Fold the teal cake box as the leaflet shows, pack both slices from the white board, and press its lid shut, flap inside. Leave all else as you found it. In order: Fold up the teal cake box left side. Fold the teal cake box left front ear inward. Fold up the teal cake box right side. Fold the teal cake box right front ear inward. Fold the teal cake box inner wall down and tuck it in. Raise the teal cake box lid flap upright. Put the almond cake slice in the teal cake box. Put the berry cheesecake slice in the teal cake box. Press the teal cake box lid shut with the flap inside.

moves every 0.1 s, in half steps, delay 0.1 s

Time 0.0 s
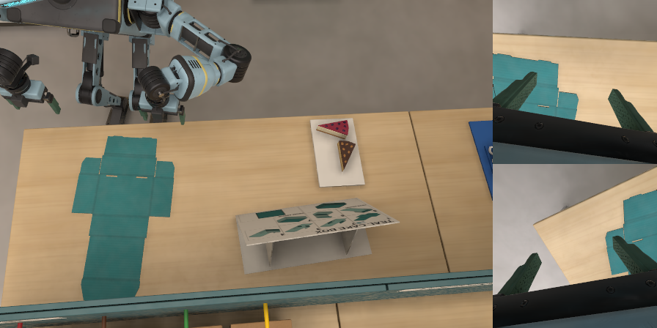C568 R355786407500600500599500489110e291765433 L448805409500600500599500489110e503783451

hold
B502502500
B506506501
B512511503
B518517505
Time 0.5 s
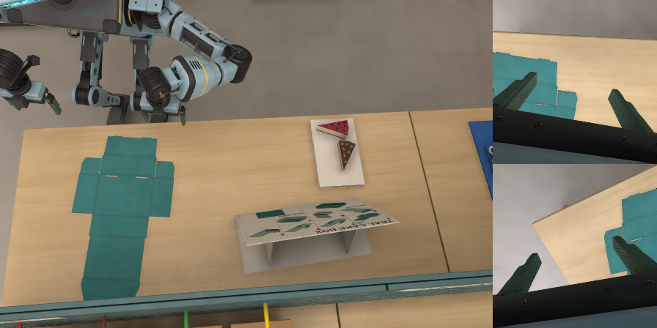C568 R358786404500600500599500490110e294765430 L450804407500600500599500490110e506783449

B523522506
B528527507
B532531508
B535533508
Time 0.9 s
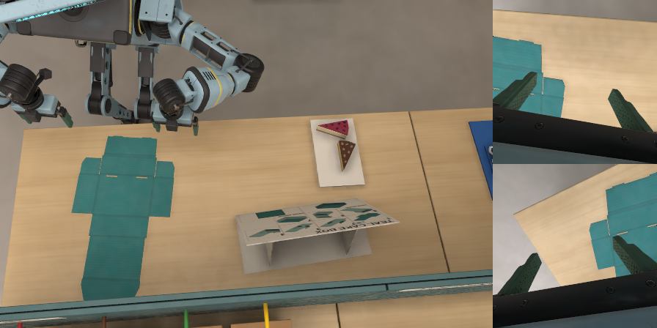C568 R370786391500600500600500492110e306765416 L463804396500600500600500492110e517783439

B536535509
B537536509
B537536509
B536535509
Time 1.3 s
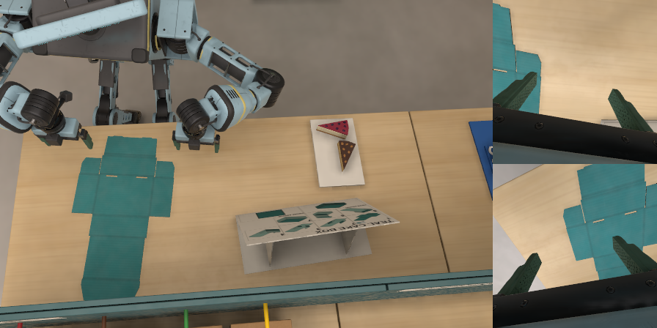C568 R388786373500600500600500494110e323765396 L480805380500600500600500494110e534783425

B534533509
B531530508
B527526506
B523522505
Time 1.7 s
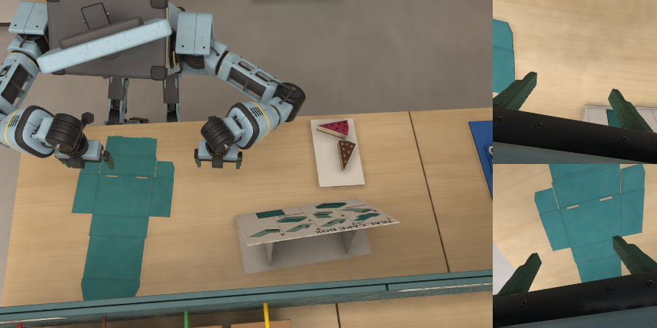C568 R404786358500600500600500497110e338765380 L496805368500600500600500497110e548783414

B518517504
B512512503
B506506502
hold
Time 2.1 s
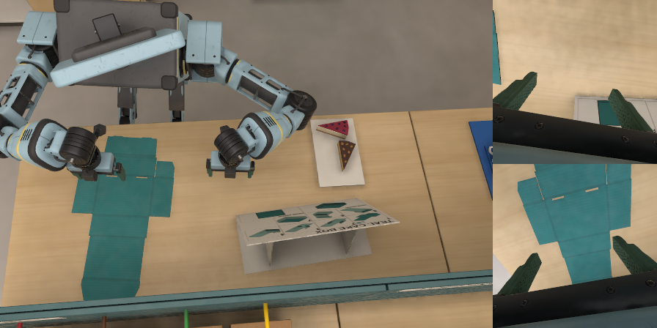C568 R411786352500600500600500498110e344765373 L502805363500600500600500498110e554783409

hold
hold
hold
hold
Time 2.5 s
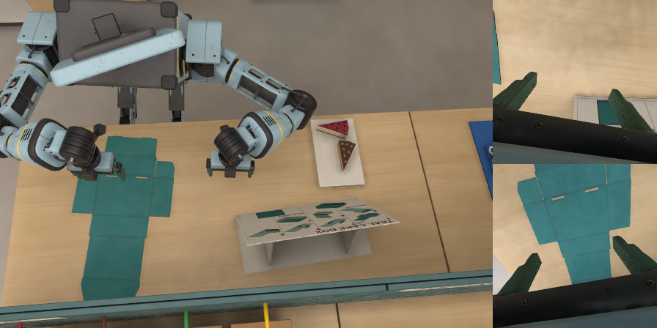C568 R410786353500600500600500498110e344765374 L502805363500600500600500498110e554783409

R500494500 L500494500
R499480502e500482504 L499480502e499482502
R501464503e501464507 L499466502e499464506
R501452503498500499500e502452510 L500454500e499452506
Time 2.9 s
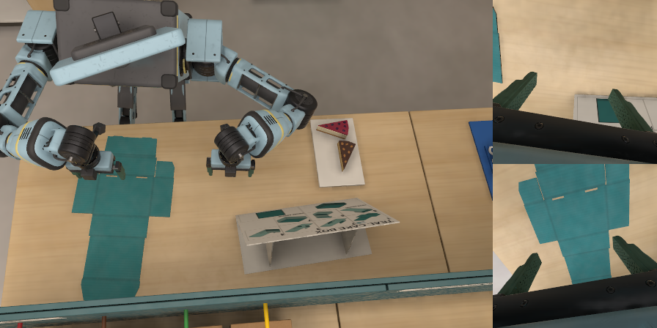C568 R410782353500600500600500498110e344760374 L502800363500600500600500498110e553779410

R500448500e504450509 L500446500e497454501
R499452497e505456507 L500452500e496460500
R500456500e505458507 L500458500498500499500e496460503
R500460500e503458508 L500460500e499458506
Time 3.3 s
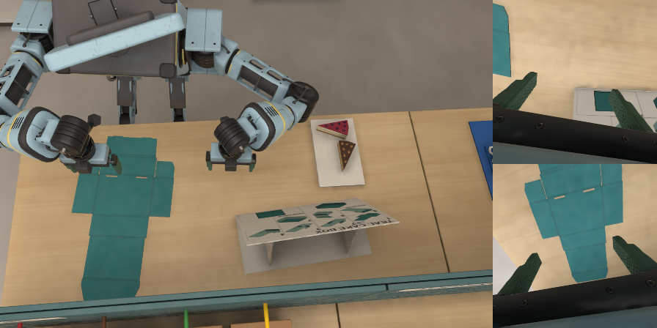C568 R410771353500600499600500498110e345750376 L502790363500600499600500498110e553770410

R500458500e503456508 L500456500500500500500e498456504
R500460500e503458506 L501460498e497458501
R501468498e504466505 L501468498e497466501
R501476498e503472504 L500476500e498470504
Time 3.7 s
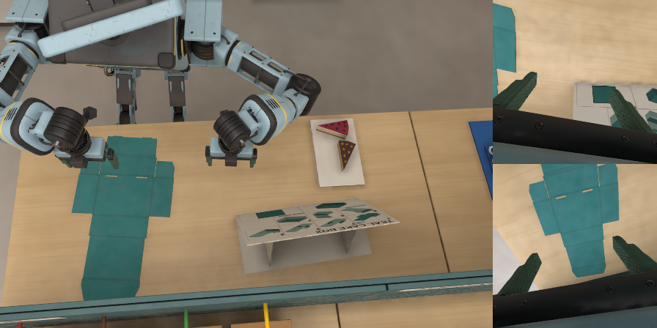C568 R410763353500600499600500498110e345742377 L502781363500600500600500498110e552761410

R500488500502500501500e499482502 L500488500502500501500e500478504
R498500499
hold
hold
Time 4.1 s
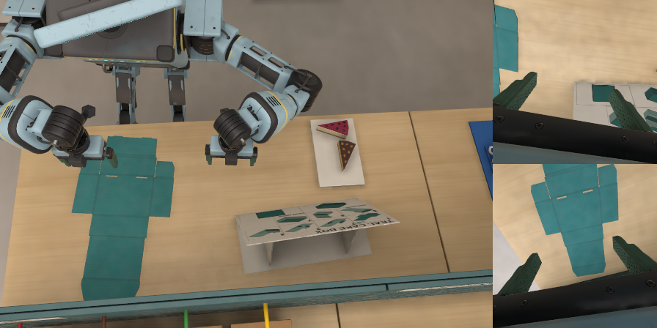C568 R410762353500600500600500498110e345740378 L502780363500600501600500498110e552758411

hold
R499508502498494499475 L494506499498506499460
R497520501498486499500e483502502 L488516498500514500460e497498496
R493532501496480498500e473498504 L478526495500522500460e499494497
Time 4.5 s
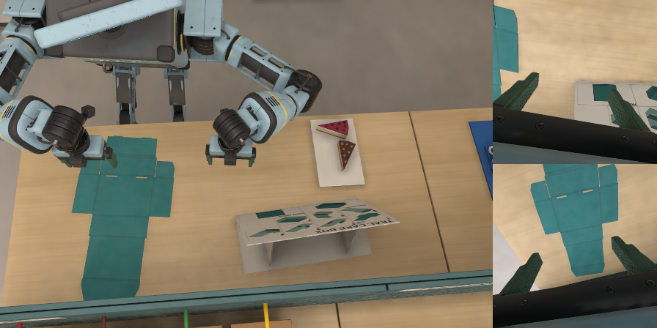C568 R410764353500600499600500503092e344740378 L501782363500600500600500493090e552758411

R492538503497474496500e468500506 L471530494500526500460e497492494
R492544503497470496500e468502506 L470532493500530500460e494494490
R493546501497470496500e469502507 L471532491500530500460e491504486
R495546502497472496500e472504506 L471532491500530500460e487510482
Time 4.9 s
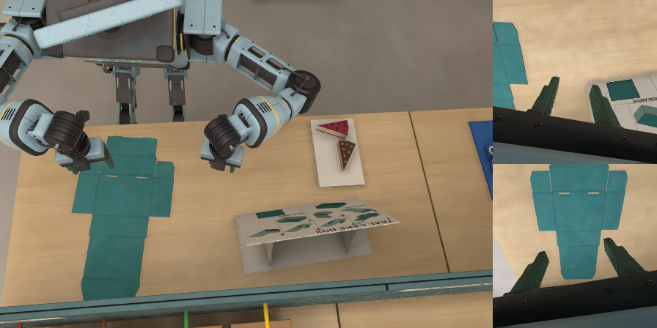C568 R408773353503600497597498524085e337741379 L495788361500600500596500472033e550757408

R496544503497472496500e478512502 L471534491500530500467
R495544502497470496500 L471532494500528500500
R493546501496470498500 L471534494500530500500
R493546501496472498500 L471534494500530500500
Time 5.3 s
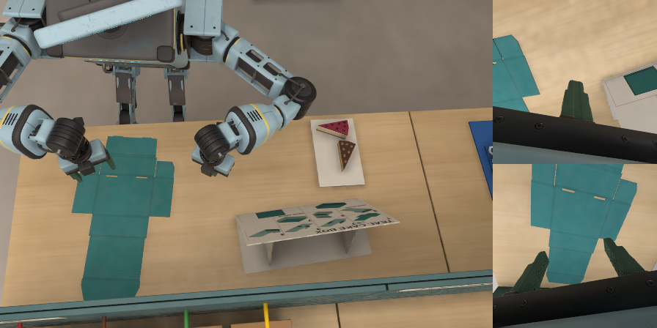C568 R407783353506600496589497545085e333745380 L488796360500600500587500451000e547760405

R493546501497472496500 L470534493499528502500
R496548500497472496500 L469536495499530502500
R497546501497470496500 L471534496500530500500
R495544502496470495500 L473534495500530500500
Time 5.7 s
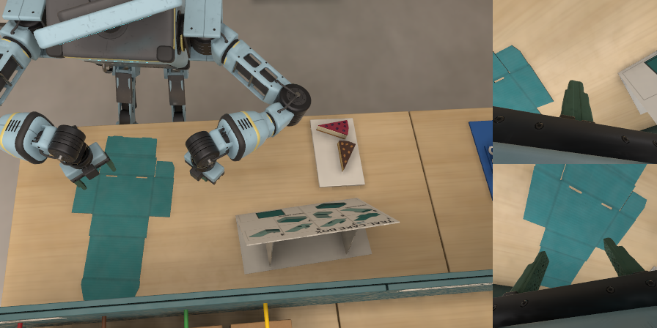C568 R406793354509599496577496563085e329752380 L482804359500600500574500433000e544764401

R492544503495472497500 L472534492498528499500
R493546501496472498500 L474534493500528500500
R496548498497470496500 L474532493500530500500
R496546498497470496500 L474530493500530500500
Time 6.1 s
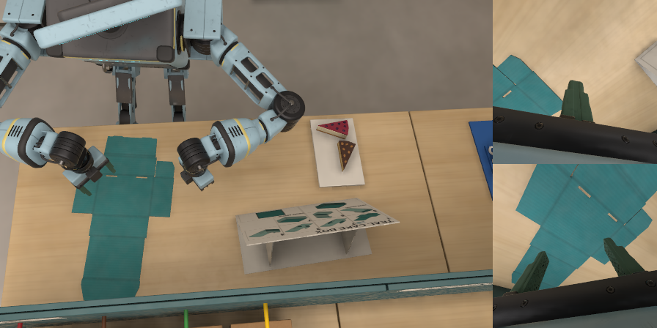C568 R405803354513599495561496579085e325759382 L476811357500600500557500418000e540768398

R496544500496472498500 L472532492500530500500
R494544503496472498500 L472534492500530500500
R493544505497472496500 L474534493499528502500e482508486
R494546503497472496500 L471532494500528500500
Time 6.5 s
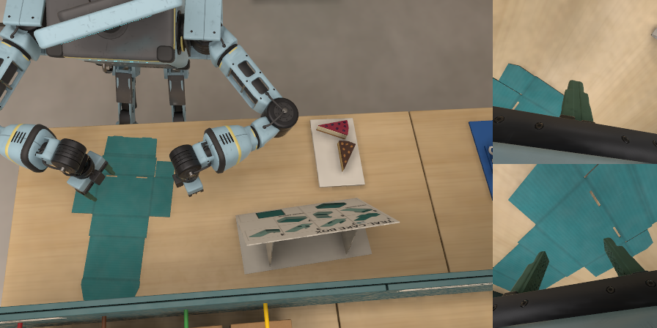C568 R403813354516599496543497590085e323765383 L470818356500600501538500407000e536771395

R493546501497470496500 L471530491498530499500
R495546502497470496500 L471530491500530500500
R494548503496472498500 L472532492499530502500
R494546503495472497500 L471534494499530502500
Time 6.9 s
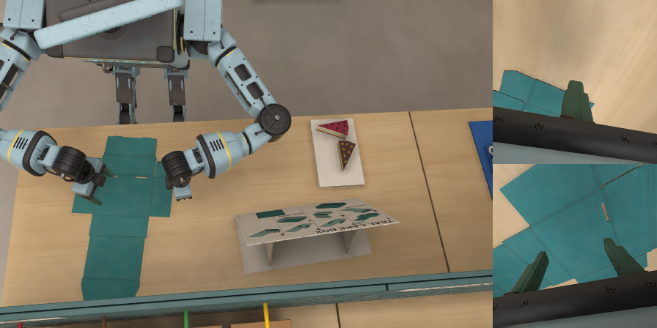C568 R402823355518598498521498598085e321770385 L463825354500600500515500401000e531774391

R494544503497472496500 L471532494500528500500
R494536503497478496500 L476526494500522500500
R495526502496484498500 L484520496500516500500
R497512501
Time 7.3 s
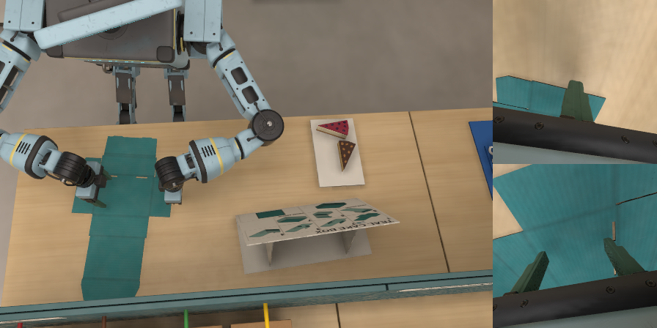C568 R401831355521598499504501600085e319775387 L458831353500600500498500400000e527777389

R500502500500498500500
R500500500 L500500500
hold
L500500500500502500500
hold
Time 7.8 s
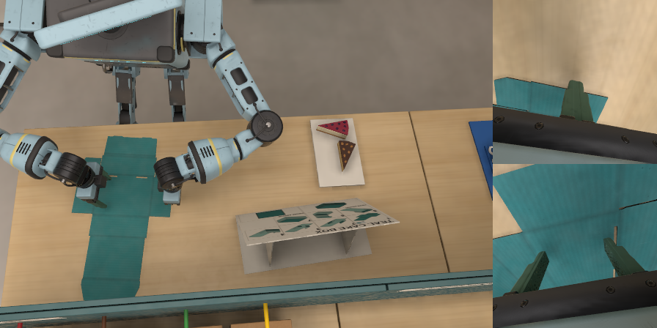C568 R401832355521598499503501600085e319775387 L458831353500600500497500400000e526777389

R500504500
R500514500
R500522500
R500522500
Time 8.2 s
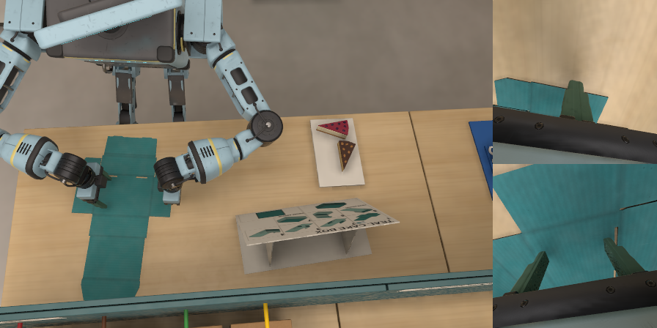C568 R401834355521598499503500600085e319776388 L458831353500600500496500400000e526777389

R500522500
R500524500
R500526500
hold
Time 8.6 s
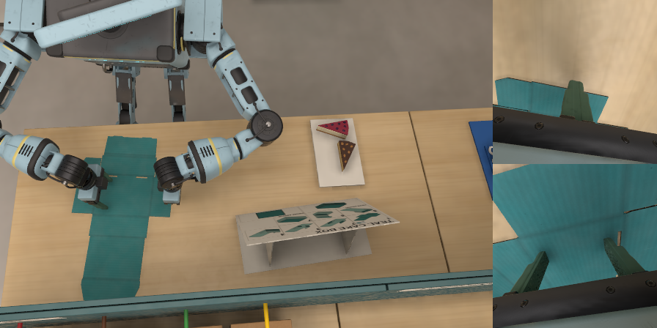C568 R401835355521598499503500600085e319777388 L458831353500600500496500400000e526777389

hold
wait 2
L499506497
R500524500 L498510499
R500522500 L498512499
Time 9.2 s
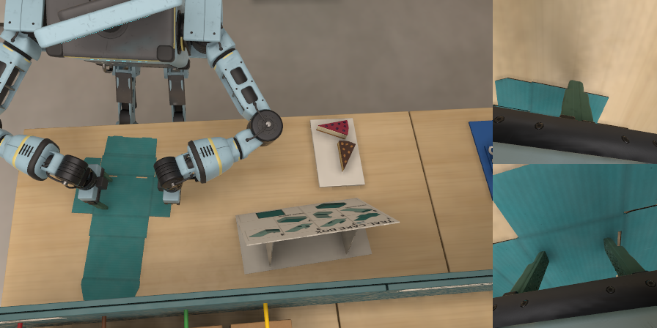C568 R401835355521598499503500600085e319777388 L458832353500600500497500400000e526777389

R500518500 L497512496
L497514496
L498512499
L498510499
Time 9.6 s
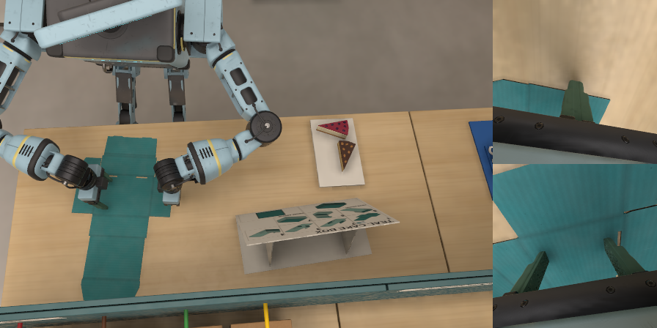C568 R401835355521598499503500600085e319777388 L458834353500600500497500400000e526779389

L498508499
L500506500
hold
L500504500
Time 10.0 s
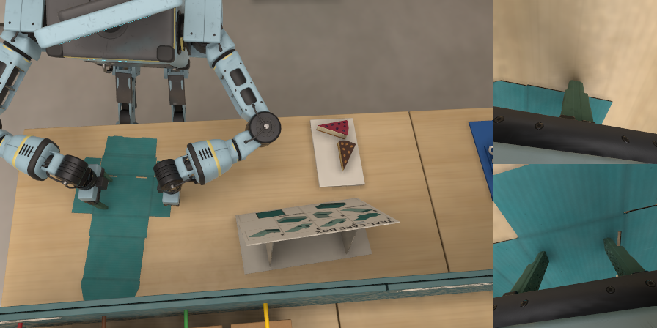C568 R401835355521598499503500600085e319777388 L457836353500600500497500400000e526779389

hold
L500504500
L499504497
L499506497
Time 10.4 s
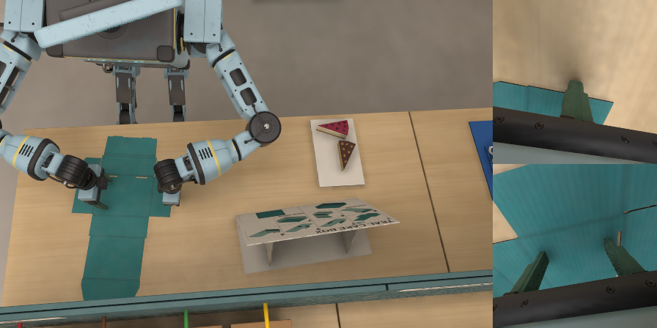C568 R401835355521598499503500600085e319777388 L457836353500600500497500400000e525779389

L500506500
L501506498
L500502500
hold
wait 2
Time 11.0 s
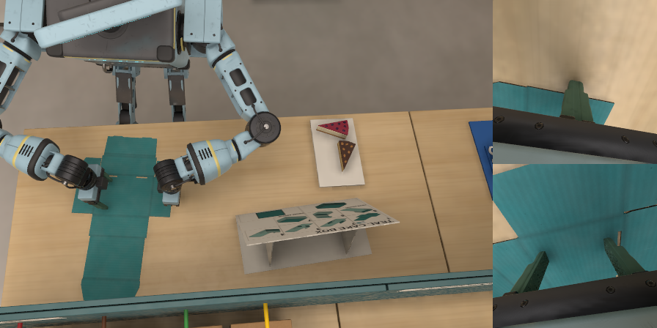C568 R401835355521598499503500600085e319777388 L457837353500600500497500400000e525780389

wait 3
L498502499
hold
L496502498
L496502498
L496500498
L496500498
hold
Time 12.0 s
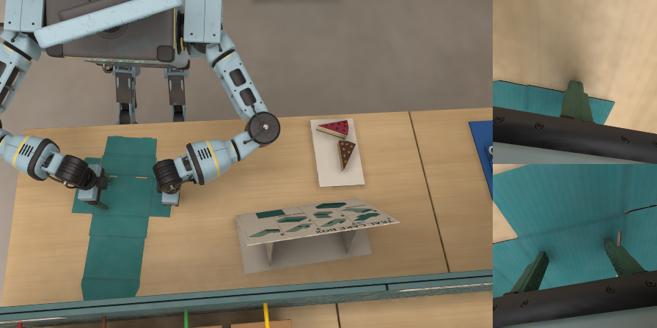C568 R401835355521598499503500600085e319777388 L457837354500600500496500400000e525780389

hold
L499500497
L496502498
hold
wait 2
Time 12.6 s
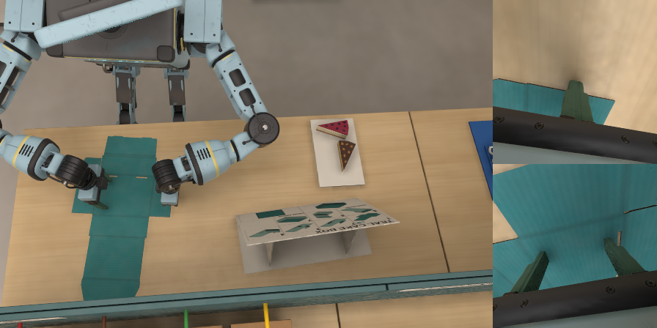C568 R401835355521598499503500600085e319777388 L456836353501600500497500400000e524780389

L496500500
L494502499
hold
L500500500
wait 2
L499502497
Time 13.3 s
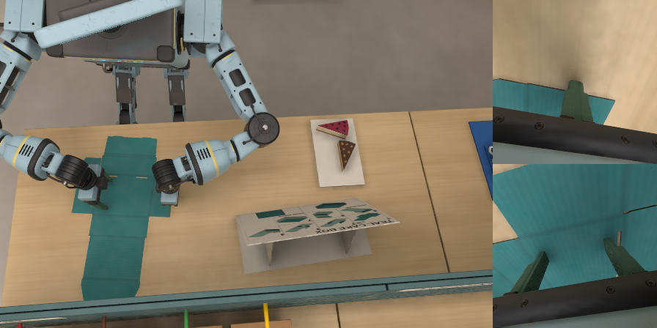C568 R401835355521598499503500600085e319777388 L456836353500600500497500400000e524780389

hold
hold
L498502499
L496502500
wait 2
L496500500
L496498500
L496494500
L496492500
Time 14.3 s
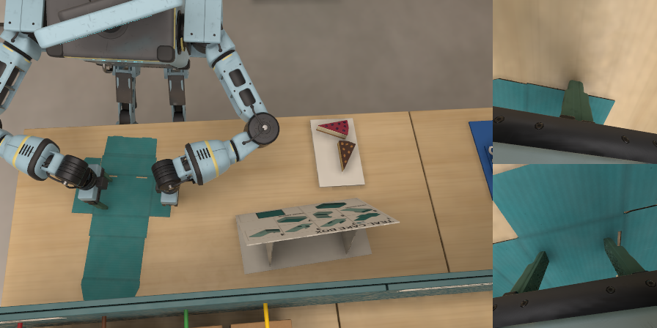C568 R401835355521598499503500600085e319777388 L456836353501600500497500400000e524780389

L496488500
L494486499
L494484499
L498484499
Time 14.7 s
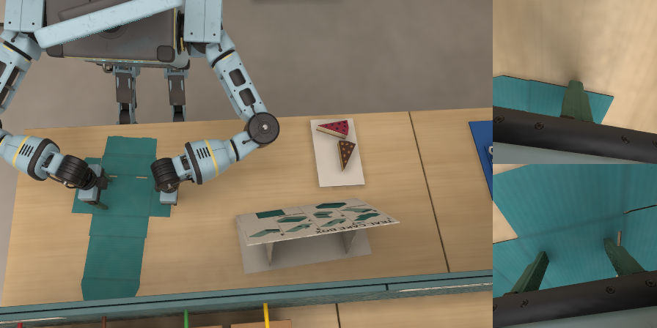C568 R401835355521598499503500600085e319777388 L455833353500600500496500400000e524778388

L498484499
L496486498
L494488499
L494488499
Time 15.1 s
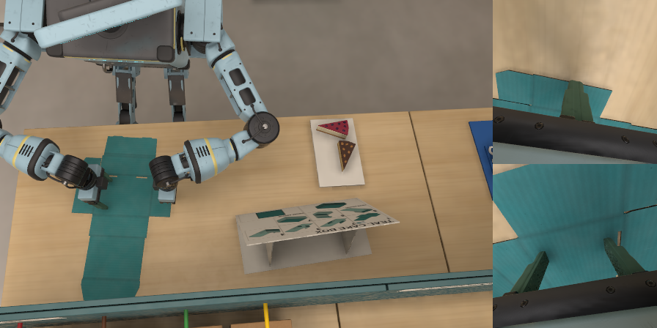C568 R401835355521598499503500600085e319777388 L455830354500600500497500400000e524777387

L494488499
L492488498
L492490498
L494492499
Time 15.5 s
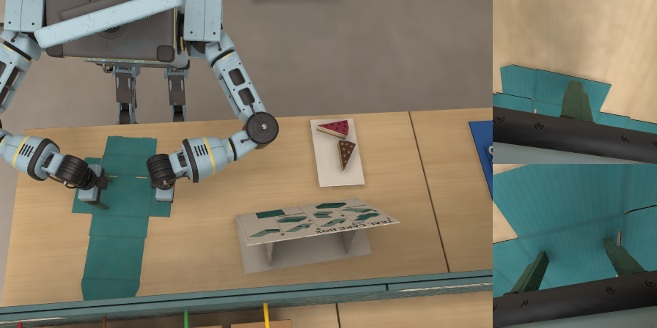C568 R401835355521598499503500600085e319777388 L453827354500600500496500400000e522776386

hold
hold
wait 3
L500502496
hold
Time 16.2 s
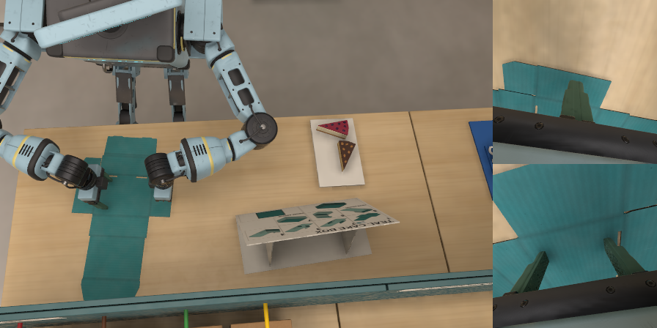C568 R401835355521598499503500600085e319777388 L452826354500600500496500400000e522776386

hold
hold
L498502504500494500540
L495502506500486500540
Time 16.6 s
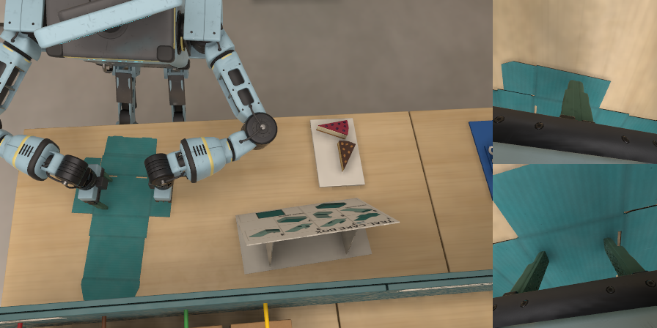C568 R401835355521598499503500600085e319777388 L452826354500600500498500400003e522776386

L492504511500478500540
L488504514502474501540
L486504513502472501540
L487504511501470503540
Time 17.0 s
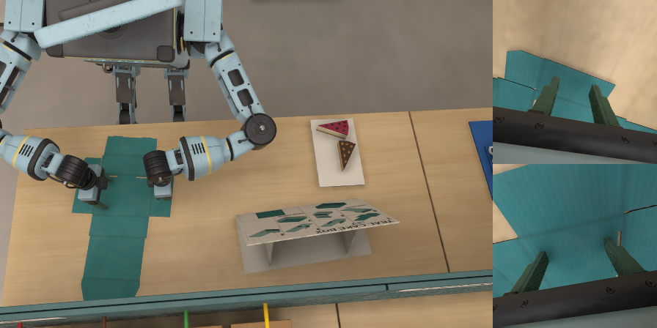C568 R401835355521598499503500600085e319777388 L450827357500600500517501401061e521778386

L488506510499470502540
L492506507500470500535
L489504508502470501500
L489504508502470501500e496502498
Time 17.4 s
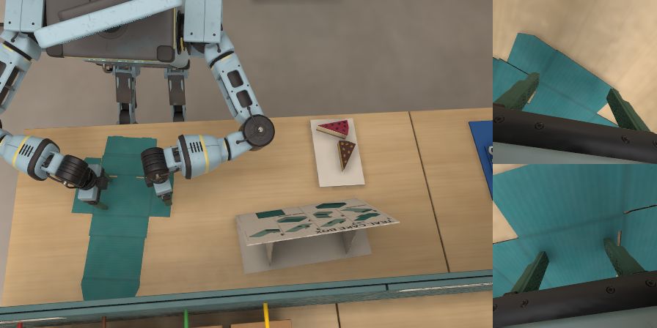C568 R401835355521598499503500600085e319777388 L448828359499600500539501408110e520780386

L491506504502472501500
L492504503502472501500
L491506504502470501500
L491506504499470502500
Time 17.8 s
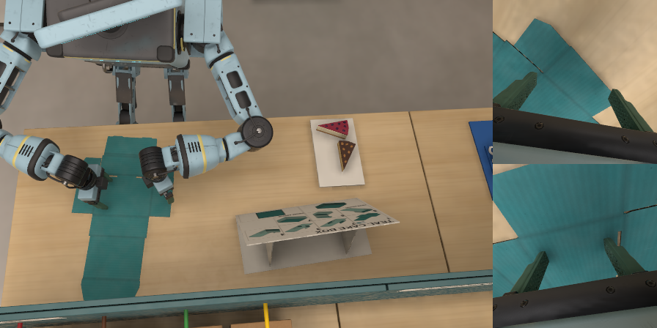C568 R401835355521598499503500600085e319777388 L446829360498600501559502419110e519781386

L492506503499472502500
L493506501502472501500
L493506501502470501500
L494508499502470501500
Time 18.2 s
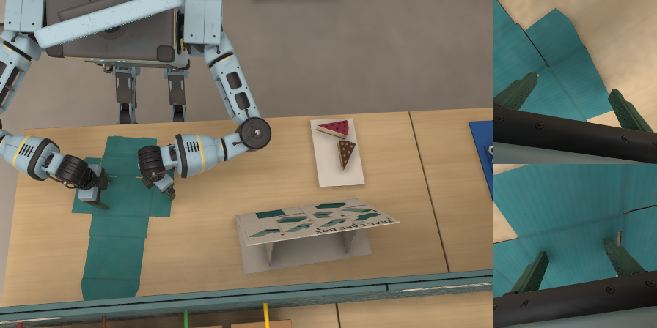C568 R401835355521598499503500600085e319777388 L444830361497600500575503434110e518783386

L494508499502472501500
L495508497500472500500
L496506498499470502500
L496506498501470503500
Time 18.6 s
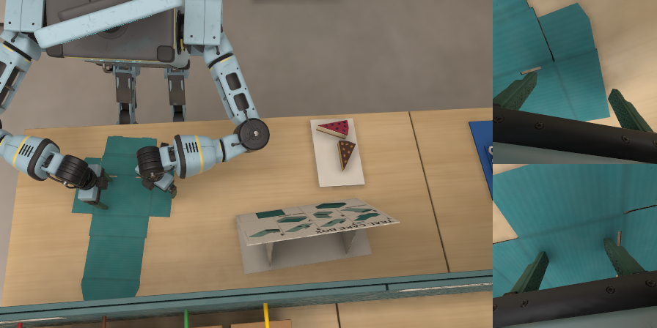C568 R401835355521598499503500600085e319777388 L443831361496600500588503452110e517786387

L496506498502470501500
L495508497502470501500e496502500
L495510493502472501500
L498510487500472500500
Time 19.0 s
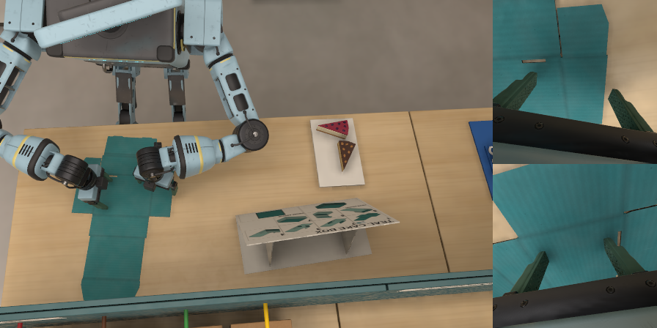C568 R401835355521598499503500600085e319777388 L442832360495600500596505473110e516787387

L498512483501470498500
L497512480503472499500
L497510485502478501500
L497508489500484500500
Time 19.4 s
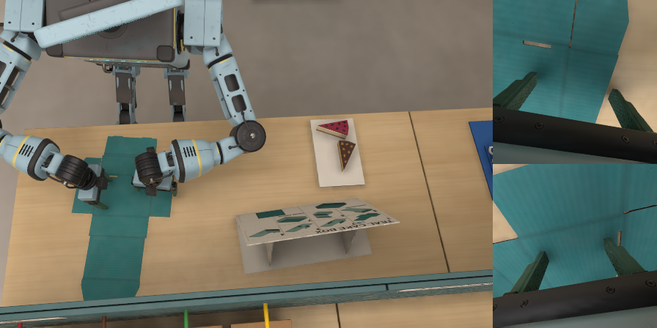C568 R401835355521598499503500600085e319777388 L441835357496600500600504493110e514789387

L499506493500490500500
hold
hold
hold
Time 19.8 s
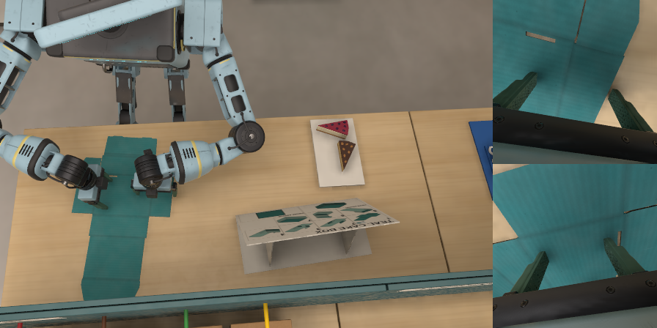C568 R401835355521598499503500600085e319777388 L441835356496600500600504497110e514789387

hold
L498502499
L498504499
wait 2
L501502498
L499504497
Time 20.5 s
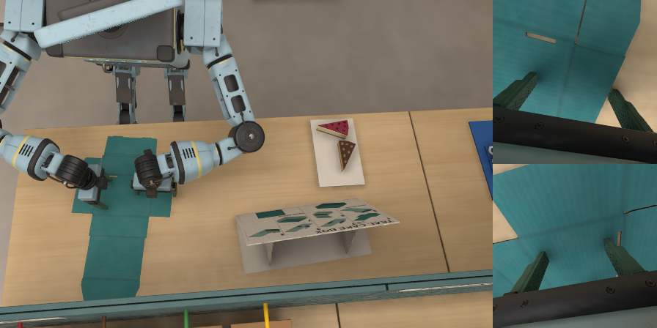C568 R401835355521598499503500600085e319777388 L441836357496600500600504497110e513789387

hold
L499504497
L501502498
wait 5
L497502496
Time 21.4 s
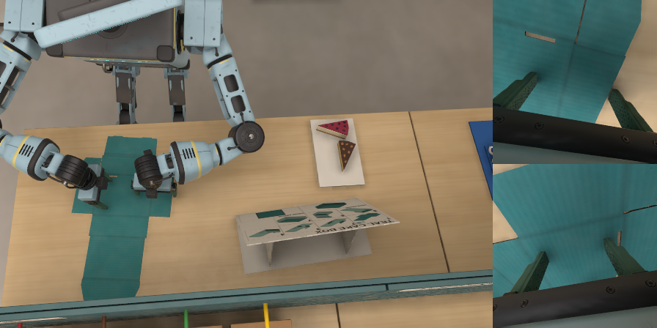C568 R401835355521598499503500600085e319777388 L441836356496600500600504497110e513789387

L495502497
L492500498
L492500498
hold
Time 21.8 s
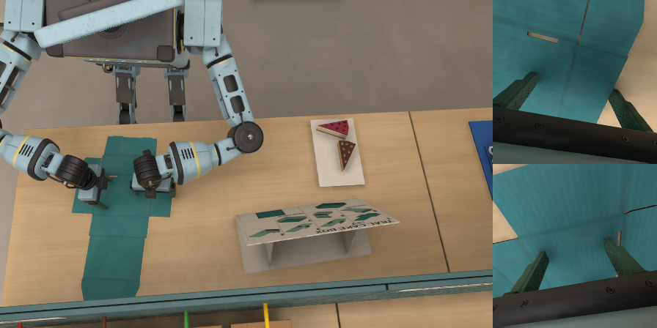C568 R401835355521598499503500600085e319777388 L440836356496600500600504498110e512789387

L494500499
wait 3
L494498499
L494496499
L494492499
L494492499
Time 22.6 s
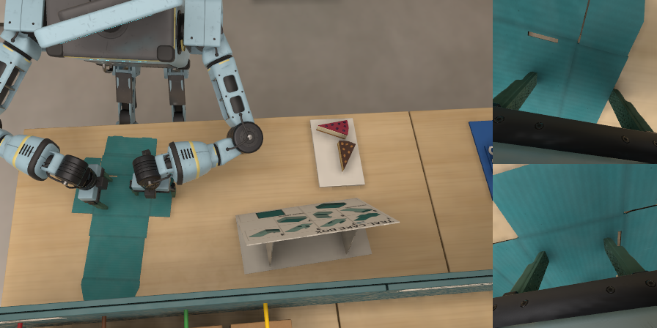C568 R401835355521598499503500600085e319777388 L440836356496600500600504498110e512789387

L494490499
L494490499
L493490501
L493490501
